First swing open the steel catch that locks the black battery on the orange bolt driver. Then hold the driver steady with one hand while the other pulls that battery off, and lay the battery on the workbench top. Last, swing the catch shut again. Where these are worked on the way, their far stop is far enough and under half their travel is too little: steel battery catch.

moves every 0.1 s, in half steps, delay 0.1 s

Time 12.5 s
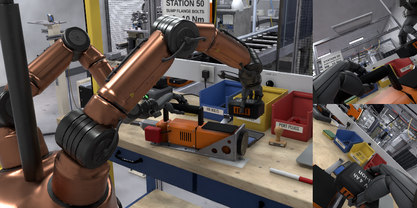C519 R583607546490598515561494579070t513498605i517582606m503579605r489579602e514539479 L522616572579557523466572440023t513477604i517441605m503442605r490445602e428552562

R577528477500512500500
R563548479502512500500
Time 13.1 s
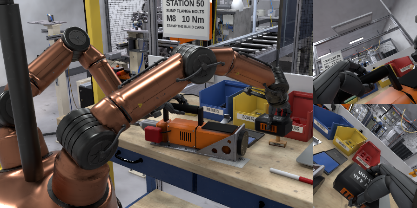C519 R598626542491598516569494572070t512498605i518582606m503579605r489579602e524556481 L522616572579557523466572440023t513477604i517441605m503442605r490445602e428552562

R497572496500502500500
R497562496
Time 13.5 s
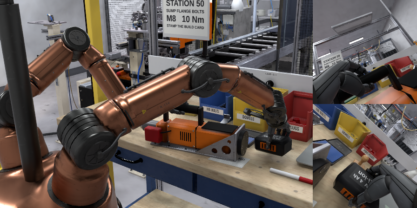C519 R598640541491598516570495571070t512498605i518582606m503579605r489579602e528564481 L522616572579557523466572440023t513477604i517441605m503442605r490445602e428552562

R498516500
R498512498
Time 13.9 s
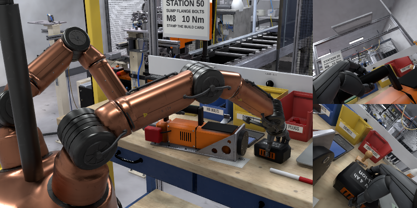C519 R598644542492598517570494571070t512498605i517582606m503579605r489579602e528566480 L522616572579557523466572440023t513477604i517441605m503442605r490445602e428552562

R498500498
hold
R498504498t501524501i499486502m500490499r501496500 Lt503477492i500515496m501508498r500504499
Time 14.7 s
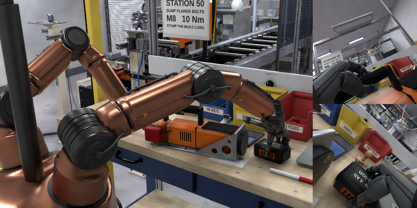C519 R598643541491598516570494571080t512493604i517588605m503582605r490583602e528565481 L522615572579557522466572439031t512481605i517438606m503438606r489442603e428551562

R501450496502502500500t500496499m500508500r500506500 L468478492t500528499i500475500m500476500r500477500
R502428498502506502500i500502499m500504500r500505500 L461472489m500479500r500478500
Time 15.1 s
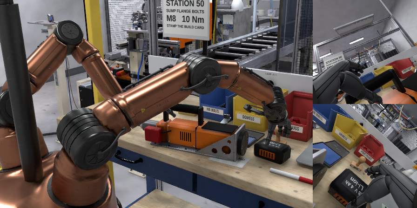C519 R598626543490597521575494566081t512489603i517589604m503590605r489590602e525557480 L513607569579557523466572439081t512509604i517414605m503412606r489415603e421544561

R478456576517534515500 L464442491r500494499
R473480599520540517500 L468438492r500496500
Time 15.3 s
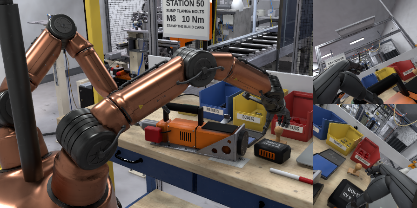C519 R595623553487595529584495554081t512489603i517589604m503590605r489590602e521555485 L509600568579557523466572439081t512510603i517411604m504411606r489411602e416538559

R469494604520542517500 L474442493
R467506600522542518500 L480454494
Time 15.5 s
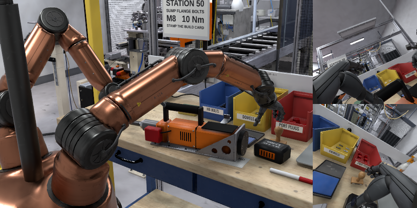C519 R592623565486591538592497540081t512489603i517589604m503590605r489590602e517558493 L506594567579557523466572439081t512510603i517411604m504411606r489410602e412532555

R467514592520538517500 L487470496
R469532571514528511500 L493484497
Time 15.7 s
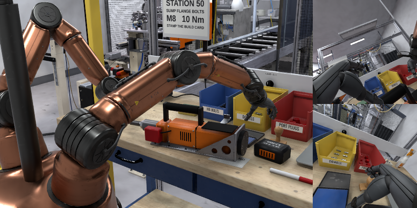C519 R589624572486588545595500530081t512489603i517589604m503590605r489590602e513562500 L505592567579557523466572439081t512510603i517411604m504411606r489410602e409529553

R469546549509518506500
R475548529505510503500
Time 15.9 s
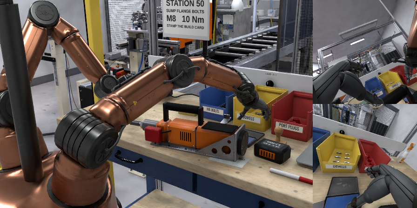C519 R586629578487586549597501523081t512489603i517589604m503590605r489590602e510566504 L505591567579557522466572439081t512510603i517411604m504411606r489410602e408529553

R478544523502504502500
R480540520
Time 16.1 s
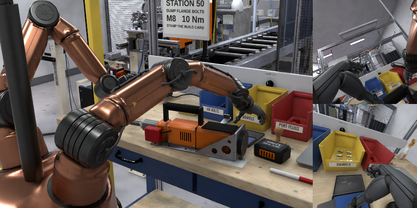C519 R584634581488586550598502521081t512489603i517589604m503590605r489590602e509569506 L505591567579557523466572439081t512510603i517411604m504411606r489410602e408529553

R479536518
R478520514
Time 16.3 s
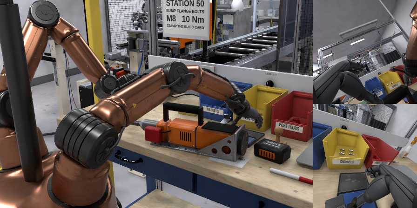C519 R581638583488586550598502521081t512489603i517589604m503590605r489590602e508571508 L505591567579557523466572439081t512510603i517411604m504411606r489410602e408529553

R480502512
R488482511
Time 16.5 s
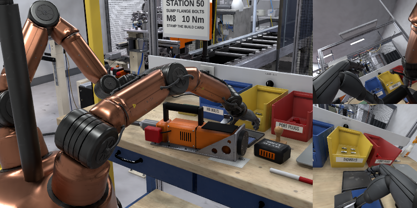C519 R579639584488586550598502521081t512489603i517589604m503590605r489590602e507571509 L505591567579557523466572439081t512510603i517411604m504411606r489410602e408529553

R495466507e483488509
R496454503t501500500
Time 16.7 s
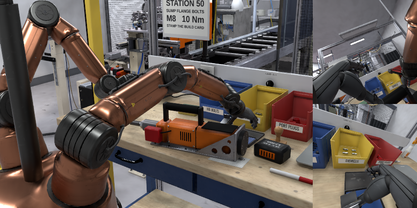C519 R579634585488586550598502521081t511490603i517589604m503590605r489590602e505570509 L505591567579557523466572439081t512510603i517411604m504411606r489410602e408529553

R494448499
R490446492
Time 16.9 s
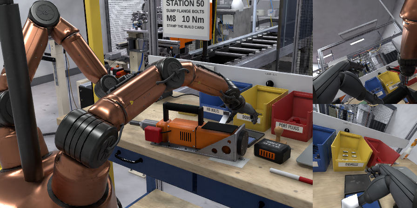C519 R578629585487586550598502521081t511491603i517589604m503590605r489590602e504566509 L505591567579557523466572439081t512510603i517411604m504411606r489410602e409529553

R487448484t502499500
R486452478t502498500
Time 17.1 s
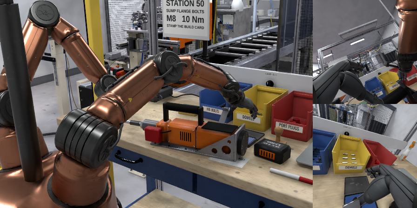C519 R577624583487586550598502521081t512490603i517589604m503590605r489590602e502560508 L505591567579557523466572439081t512510603i517411604m504411606r489410602e408529553

R485456476t502498500
R485462474
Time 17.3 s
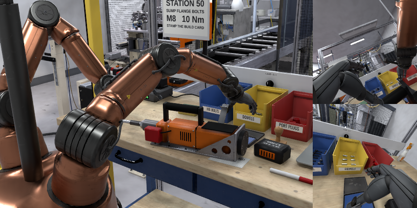C519 R575620581487586550598502521081t513490603i517589604m503590605r489590602e501554506 L505591567579557523466572439081t512510603i517411604m504411606r489410602e408529553

R484470472
R485476474
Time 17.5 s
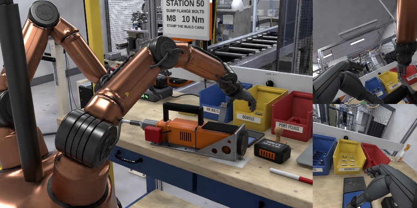C519 R574616578487586550598502521081t514489603i517589604m503590605r489590602e500549504 L505591567579557523466572439081t512510603i517411604m504411606r489410602e408529553

R487482476
R487486476
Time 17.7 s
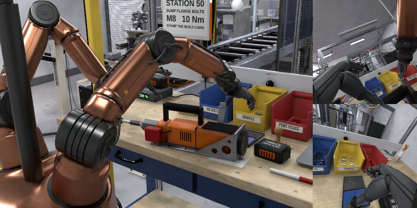C519 R572615575487586550598502521081t514489603i517589604m503590605r489590602e499546502 L505591567579557523466572439081t512510603i517411604m504411606r489410602e408529553

R485488474t499500500
R487490474
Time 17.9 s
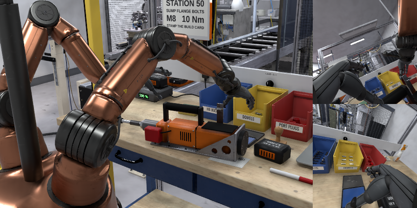C519 R570613572487586550598502522081t513489603i517589604m503590605r489590602e498542500 L505591567579557523466572439081t512510603i517411604m504411606r489410602e408529553

R487492476
R493496487500502500500
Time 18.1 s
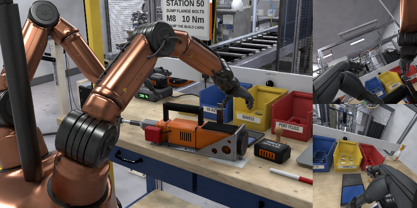C519 R569612570487586550598502522081t513489603i517589604m503590605r489590602e498539497 L505591567579557523466572439081t512510603i517411604m504411606r489410602e408529553

R497498496
hold
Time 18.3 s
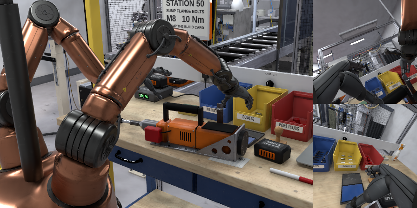C519 R569612570488586550598502521081t513489603i517589604m503590605r489590602e498539497 L505591567579557523466572439081t512510603i517411604m504411606r489410602e408529553

hold
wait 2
Rt499500500
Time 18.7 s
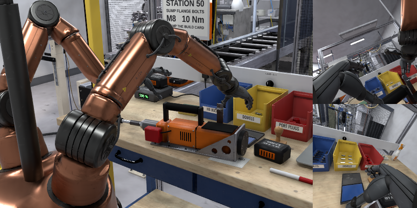C519 R569612570488586550598502521081t513489603i517589604m503590605r489590602e498539497 L505591567579557523466572439081t512510603i517411604m504411606r489410602e408529553

R502500500
hold
hold
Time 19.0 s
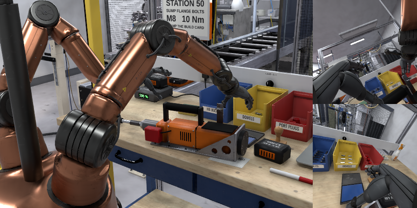C519 R569612570488586550598502521081t512489603i517589604m503590605r489590602e498539497 L505591567579557523466572439081t512510603i517411604m504411606r489410602e408529553

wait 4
R506480501
R514458499
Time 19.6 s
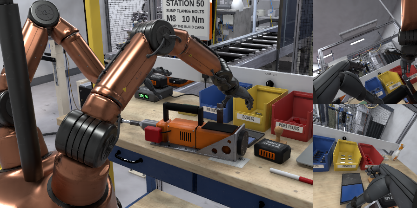C519 R570611570488586550598502521081t512489603i517589604m503590605r489590602e497539497 L505591567579557523466572439081t512510603i517411604m504411606r489410602e408529553

R514434489
R509418474
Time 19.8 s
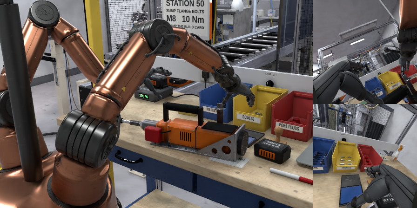C519 R571604569488586550598502521081t512489603i517589604m503590605r489590602e496537497 L505591567579557523466572439081t512510603i517411604m504411606r489410602e408529553

R504412467
R501418465
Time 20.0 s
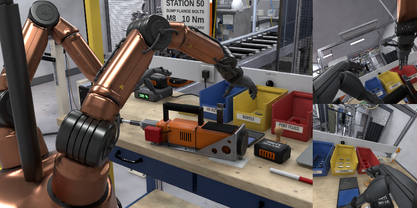C519 R572595565488586550598502521081t512489603i517589604m503590605r489590602e494533494 L505591567579557523466572439081t512510603i517411604m504411606r489410602e408529553

R501438473
R501460484
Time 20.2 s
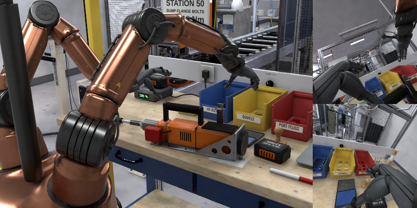C519 R572589562488586550598502520081t512489603i517589604m503590605r489590602e492529491 L505591567579557523466572439081t512510603i517411604m504411606r489410602e408529553

R500480492
hold
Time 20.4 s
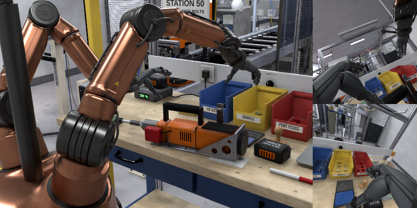C519 R572586561488586550598502520081t512489603i517589604m503590605r489590602e492528490 L505591567579557523466572439081t512510603i517411604m504411606r489410602e408529553

hold
hold
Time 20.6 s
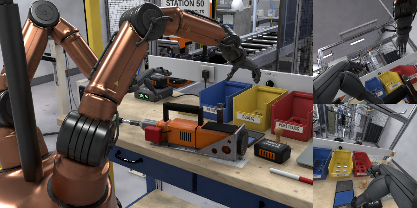C519 R572585561488586550598502521081t512489603i517589604m503590605r489590602e492528490 L505591567579557523466572439081t512510603i517411604m504411606r489410602e408529553

hold
hold
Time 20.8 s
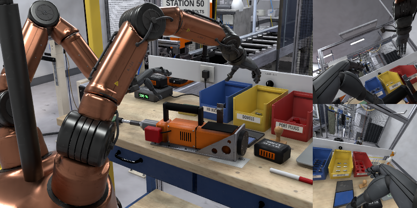C519 R572585561488586550598502521081t512489603i517589604m503590605r489590602e492528490 L505591567579557523466572439081t512510603i517411604m504411606r489410602e408529553

hold
hold
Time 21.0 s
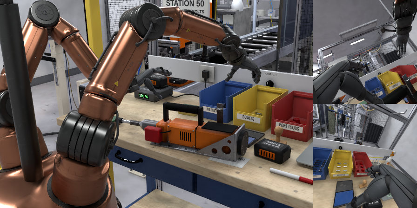C519 R572585561488586550598502521081t512489603i517589604m503590605r489590602e492528490 L505591567579557523466572439081t512510603i517411604m504411606r489410602e408529553

hold
hold
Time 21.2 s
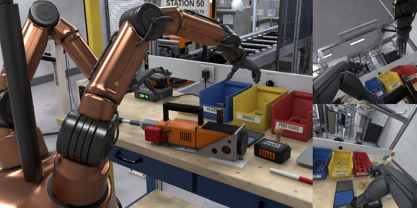C519 R572585561488586550598502521081t512489603i517589604m503590605r489590602e492528490 L505591567579557523466572439081t512510603i517411604m504411606r489410602e408529553

hold
hold
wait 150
done
